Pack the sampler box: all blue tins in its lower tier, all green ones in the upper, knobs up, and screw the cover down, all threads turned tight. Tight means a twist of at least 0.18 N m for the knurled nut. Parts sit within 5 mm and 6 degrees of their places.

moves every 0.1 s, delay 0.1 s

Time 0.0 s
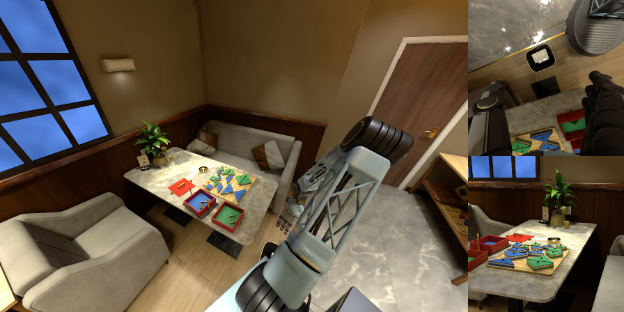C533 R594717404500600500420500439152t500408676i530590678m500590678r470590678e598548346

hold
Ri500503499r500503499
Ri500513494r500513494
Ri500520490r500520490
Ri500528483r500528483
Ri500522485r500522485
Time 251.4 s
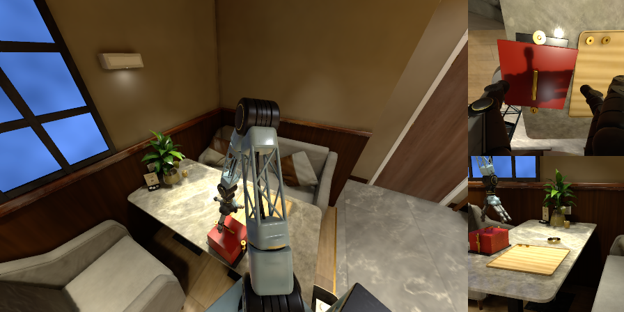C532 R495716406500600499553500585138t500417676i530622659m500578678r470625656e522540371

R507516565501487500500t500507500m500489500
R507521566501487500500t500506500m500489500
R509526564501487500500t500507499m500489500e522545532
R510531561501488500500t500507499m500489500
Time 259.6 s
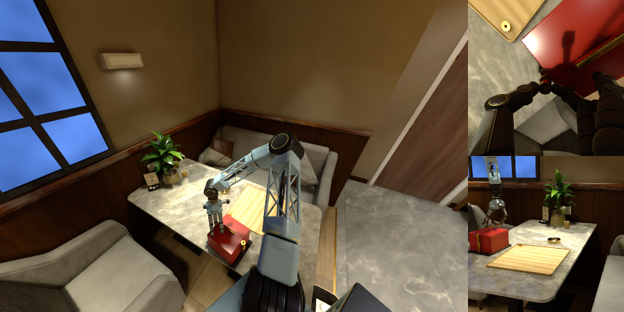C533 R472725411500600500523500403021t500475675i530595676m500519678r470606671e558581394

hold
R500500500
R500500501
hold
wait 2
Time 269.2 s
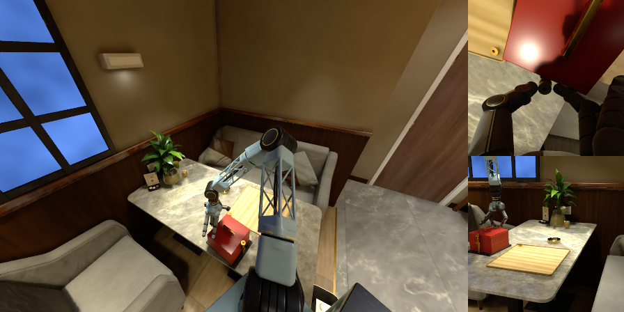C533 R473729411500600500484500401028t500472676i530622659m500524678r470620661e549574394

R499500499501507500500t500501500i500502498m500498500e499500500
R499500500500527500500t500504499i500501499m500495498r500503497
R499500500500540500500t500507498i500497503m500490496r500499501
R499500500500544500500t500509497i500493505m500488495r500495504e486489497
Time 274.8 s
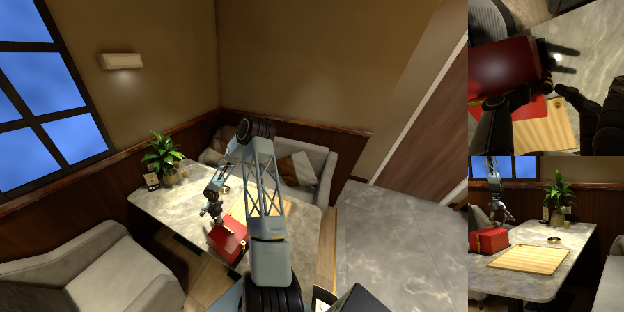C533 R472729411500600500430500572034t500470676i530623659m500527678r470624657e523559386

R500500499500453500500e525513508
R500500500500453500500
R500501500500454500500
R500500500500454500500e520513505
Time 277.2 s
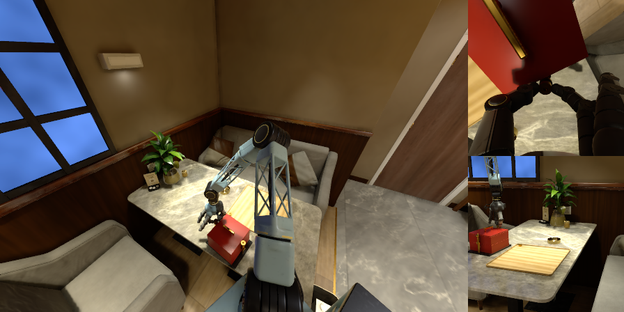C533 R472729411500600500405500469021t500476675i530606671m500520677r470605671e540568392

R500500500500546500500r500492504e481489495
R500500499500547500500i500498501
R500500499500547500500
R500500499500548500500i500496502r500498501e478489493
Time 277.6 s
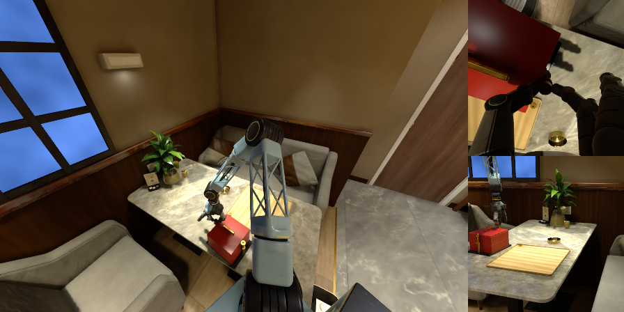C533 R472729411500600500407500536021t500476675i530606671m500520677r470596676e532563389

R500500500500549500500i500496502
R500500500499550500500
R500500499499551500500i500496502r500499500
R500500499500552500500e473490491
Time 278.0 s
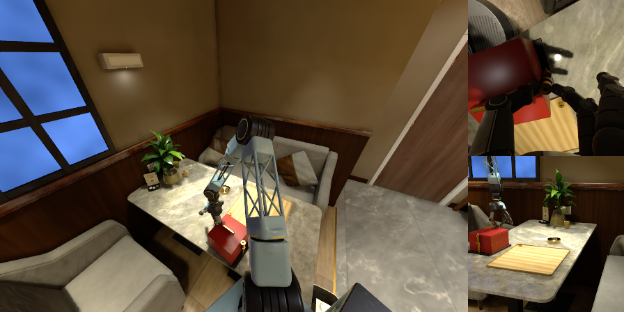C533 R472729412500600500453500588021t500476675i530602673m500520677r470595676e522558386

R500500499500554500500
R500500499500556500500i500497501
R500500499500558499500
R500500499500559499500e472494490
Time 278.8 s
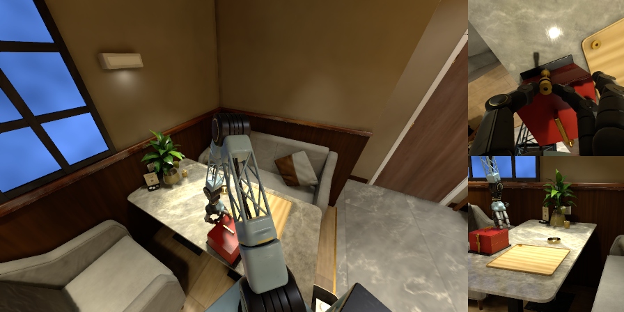C533 R472729412500600500592500540021t500476675i530595676m500520677r470594676e500552378

R500500499500528500500t500501500i500501500m500499500
R500500499500509500500t500499500m500501500
hold
Rt500499500m500501500
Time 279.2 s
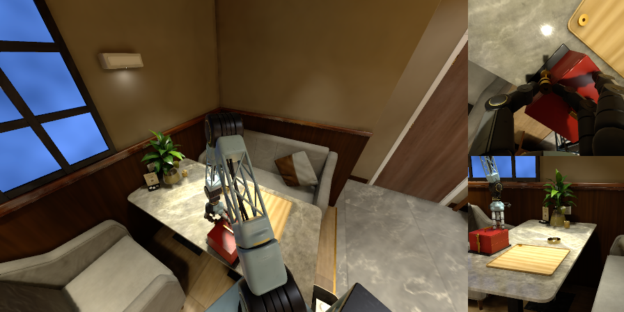C533 R473729411499600500600501504024t500475676i530595676m500522678r470594676e494551375

Rt500499500
Rt500496500m500503500
Rt500496499
Rt500498500i500506497m500503500r500506498
Rt500499500i500516491m500502500r500518491
Ri500520487m500502500r500520489
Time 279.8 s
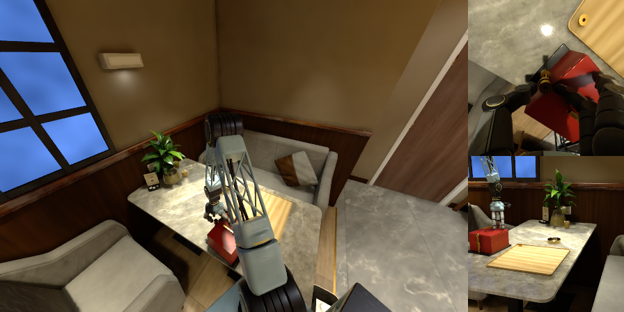C533 R473729411499600500600501505030t500471675i530596676m500525678r470596676e494551375

Rt500499500i500519487r500519487
Ri500514490r500513490
Ri500509493
Ri500505496r500505495
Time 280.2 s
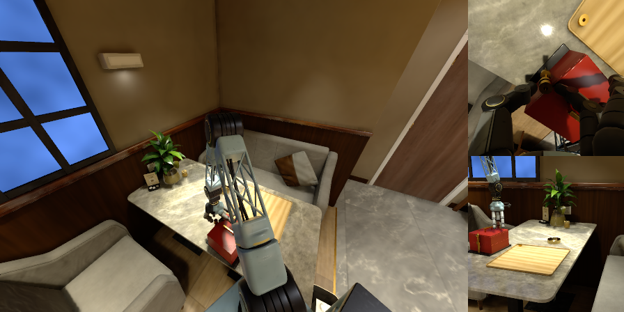C533 R473729411500600500600500505033t500471676i530619661m500527678r470619662e494551375

R500500501500499500500r500503497
R500500501500496500500i500504497
R500500501500488500500i500502498r500503497
R500500500500474500500
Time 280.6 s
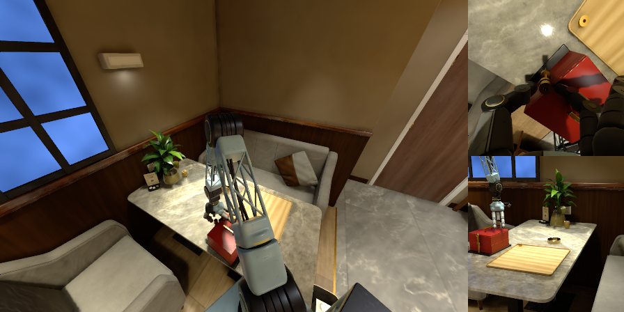C533 R473729412500600500600500508033t500471676i530624658m500527678r470621661e494551376

R500500500500460500500e519502508
R500500500500449500500r500503497
R501500500500443500500
R500500500500441500500r500503497e528506511
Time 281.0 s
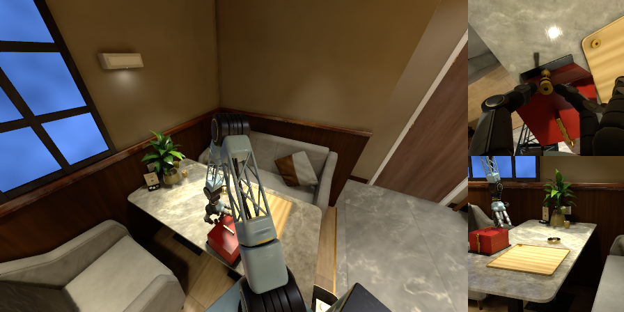C533 R472729412500600500582500557033t500471676i530625657m500527678r470619662e500552378

R499500500500442500500r500503497
R500500500500443500500r500506494
R500500499500444500500r500507494e532509511
R499500499500445500500
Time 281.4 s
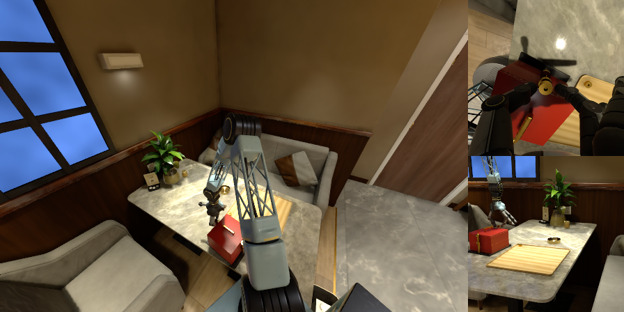C533 R472729412500600500512500599033t500471676i530625657m500527678r470618663e511555382

R500500500499447500500r500504497
R500501500499449500500r500503497
R500500500500450500500e528512509
R500500500500451500500
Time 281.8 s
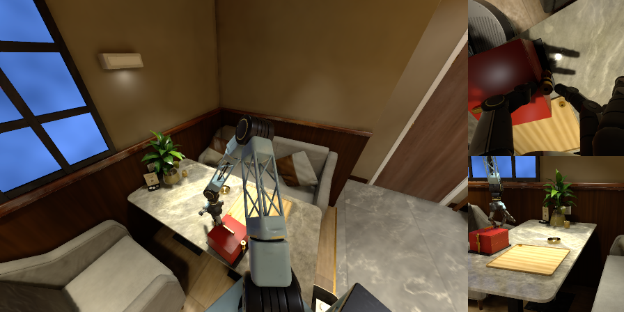C533 R472729411500600500439500579033t500471676i530625657m500527678r470623658e523559387

R500500500500452500500
R500501500500453500500e524513506
R500500499500454500500
R500500500500455500500
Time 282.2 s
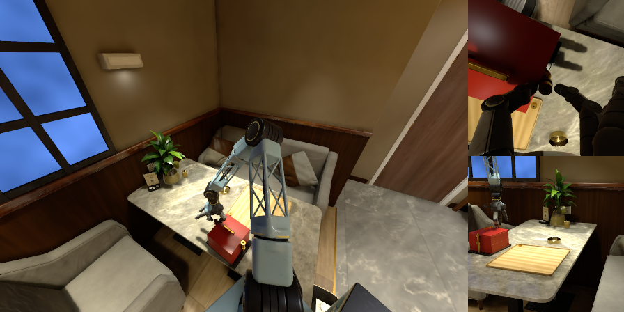C533 R472729411500600500402500520033t500471676i530625657m500527678r470625657e533564390

R500500500500455500500e519512506
R500501500500455500500
R501500499500455500500
R500500499500455500500e516512503
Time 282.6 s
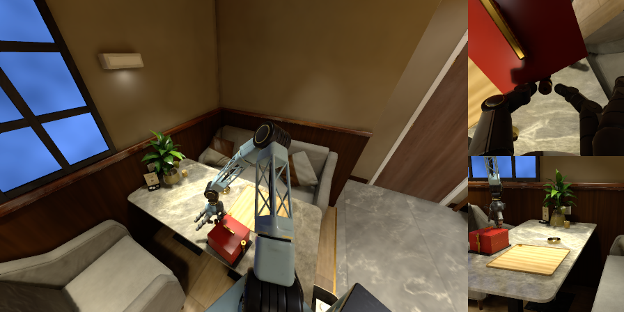C533 R472729411500600500410500456033t500471676i530625657m500527678r470625656e541569392

R499500499500456500500
R500500500500456500500t500502500m500498500
R500500500500456500500t500504500m500496500e513511503
R500500500500456500500m500496500
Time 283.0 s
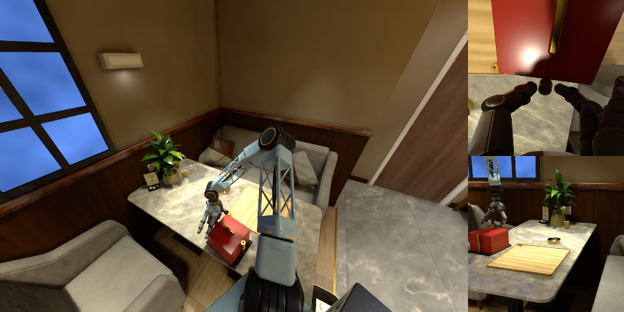C533 R472729410500600500455500411033t500471676i530625657m500527678r470625656e547573393

R501501500500468500500t500504500m500496500
R500500500500487500500t500500501m500499500
R499500499500510500500t500502499i500498502m500496498r500497503e500499500
R499499500500529500500t500506498i500493506m500492497r500493506
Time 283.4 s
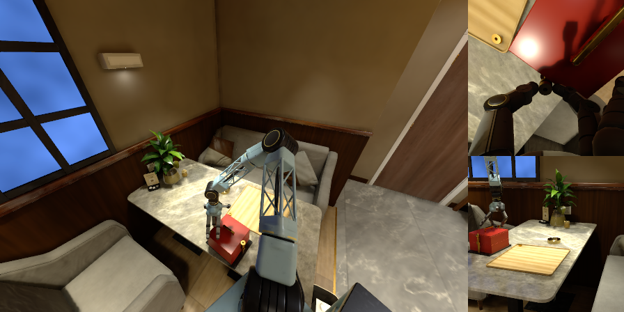C533 R472729411500600500498500400026t500474676i530625657m500522678r470625656e550576394

R500500500500540500500t500509497m500488496r500493506e490491498
R500500500500544500500i500492506r500492506
R500499500500544500500t500508497i500492506m500488496r500492506e488490497
R500499500500544500500i500492506r500492506
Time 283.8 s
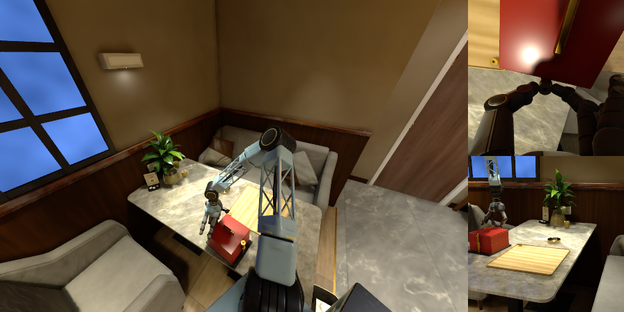C533 R472729411500600500450500413021t500475675i530618663m500519676r470618663e547573393

R500499501500544500500i500492505r500492505
R500499500500544500500t500508498i500492505r500492505e486490497
R500499500500545500500i500492505r500492505
R500499500500545500500i500492505r500492505
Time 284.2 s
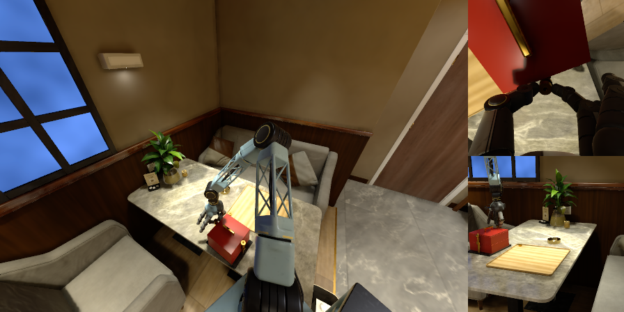C533 R472729411500600500408500460021t500475675i530607670m500519676r470608670e541569392

R500499500500546500500i500493504r500492504e482489495
R500499500500547500500
R501500500500547500500
R500500500500548500500i500498500r500496502
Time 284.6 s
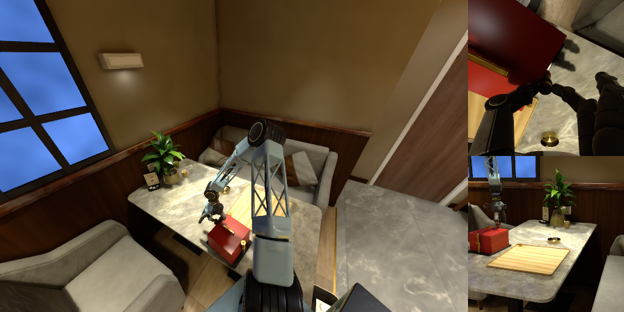C533 R472729411500600500403500526021t500476675i530599675m500520677r470598675e533564390

R500499500500549500500e479489493
R501499500500550500500i500498501r500497501
R501499500500551500500i500497501
R500499500500552500500
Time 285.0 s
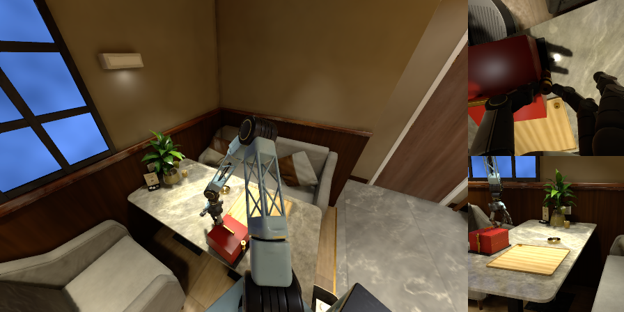C533 R472729411500600500443500582021t500476675i530597675m500520677r470595676e523559387

R501500499500554500500
R501500499500556500500e474492491
R500500499500557500500
R500500499500558500500
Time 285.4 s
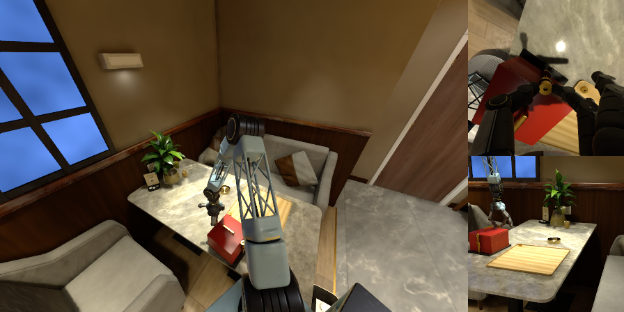C533 R472729412500600500518500598021t500476675i530594676m500520677r470594676e512555383

R500499499500559500500
R500499499500559500500
R501499499500559500500e477496491
R501499499500552500500t500505498m500492497
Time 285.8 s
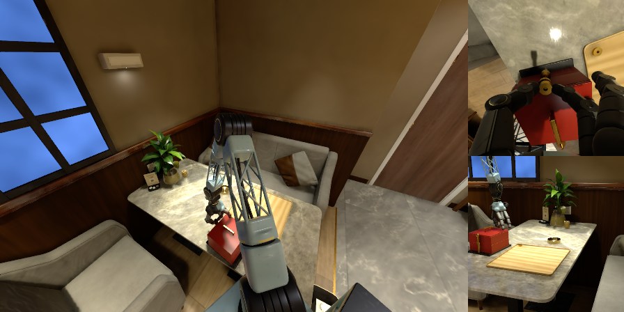C533 R472729412500600500580500560021t500476675i530594676m500520677r470594676e501552378

R500499499500531500500t500501500m500498500
Rt500499500m500501500
hold
Rt500499500m500501500
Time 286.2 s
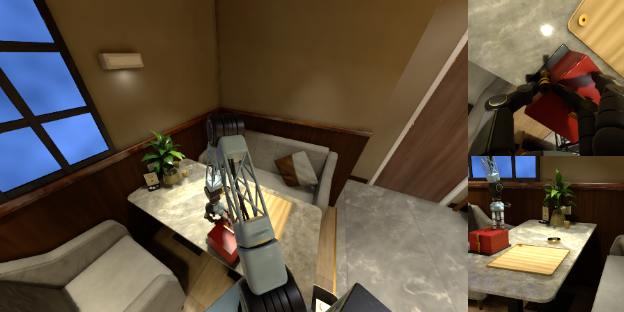C533 R473729411499600500600501504023t500475676i530594676m500521677r470594676e495552376

R500500500
Rt500497500m500503500
hold
Ri500504498m500503500r500504498
Ri500517491m500502500r500515492
Rt500499500i500520489m500502501r500517491
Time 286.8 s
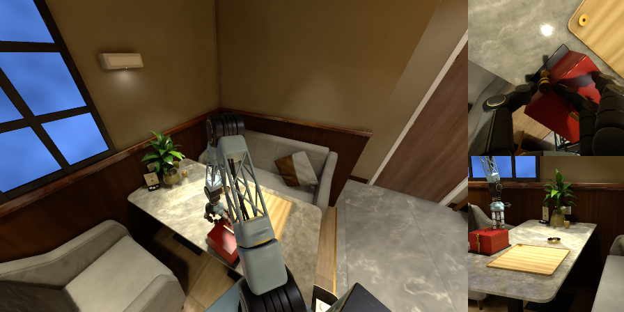C533 R473729411499600500600501505029t500472676i530594676m500524677r470594676e495552376

Ri500516490r500520487
Rt500499500i500514490m500502501r500517488
Ri500511492m500501500
Ri500508494r500507494
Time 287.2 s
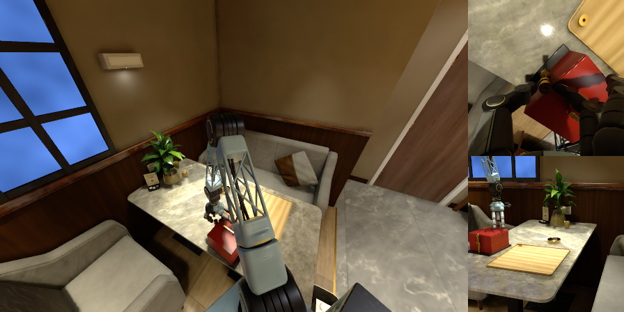C533 R473729411500600500600500505033t500471676i530616664m500527678r470617663e495552376

R500500500500499500500i500504497
R500500500500497500500i500501499r500502498
R500500500500490500500i500502498
R500500500500475500500
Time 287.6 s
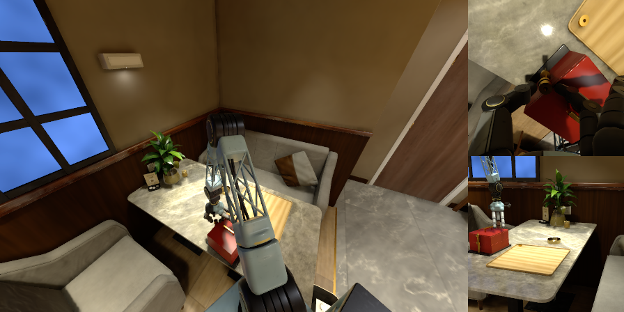C533 R473729411500600500600500507034t500470676i530623658m500527678r470624657e495552376

R500500500500461500500
R500500500500450500500
R500500500500444500500e527504510
R499500500500441500500
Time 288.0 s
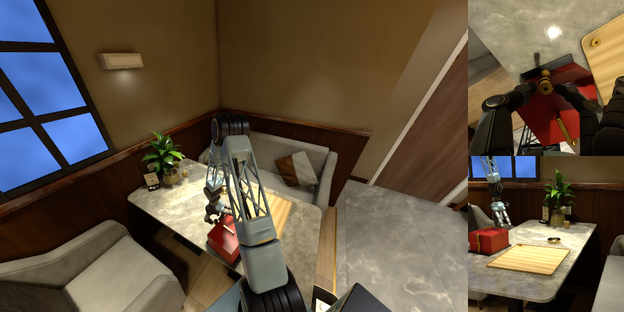C533 R472729412500600500589500546034t500470676i530625657m500527678r470625657e500553378

R500500500500441500500
R500500500500443500500e532508511
R500500500500444500500
R500499501500446500500
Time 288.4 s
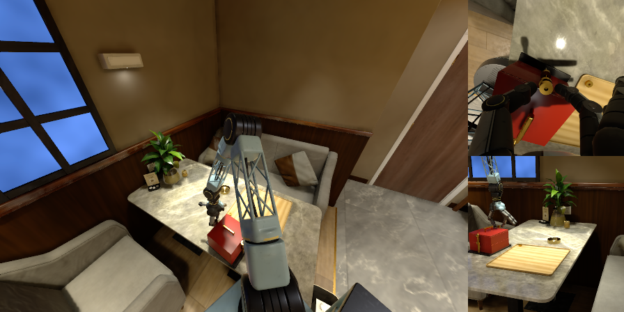C533 R472729411500600500514500599034t500470676i530625657m500527678r470625657e512555383

R499499500499448500500
R499500499499450500500e531512510
R501501500500451500500
R501501500500451500500
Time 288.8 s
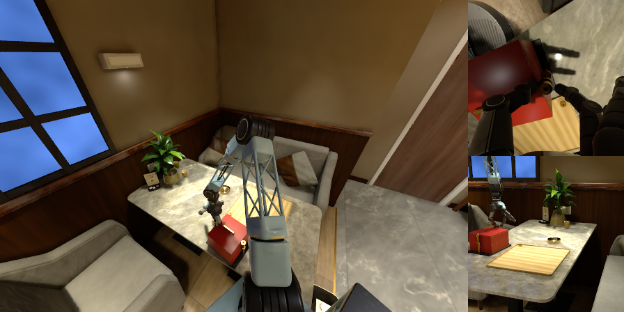C533 R472729411500600500441500581034t500470676i530625657m500527678r470625657e524559387

R499500499500452500500e526513507
R500500499500453500500
R501500500500454500500
R500500500500454500500e520512506
